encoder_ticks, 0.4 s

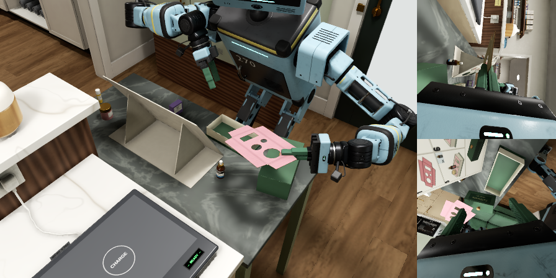R joints 133 30 -76 119 -76 70 -32, 398 14 255, 8 53 -84, -81 -46 -36, 96. L joints 22 69 19 107 140 -49 15, 504 374 219, 58 -81 -10, -10 -19 98, 1. Torso joints 354. Base. Camera 1226 692 1022, -54 -46 -70, -65 76 0
3562,2394,1185,3406,1179,2847,1685,96,2299,2828,2265,3270,3646,1492,2214,1,354,0,0,2048

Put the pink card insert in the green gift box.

3603,2317,1159,3380,1144,2894,1659,96,2325,2849,2225,3351,3631,1501,2228,3,354,0,0,2048
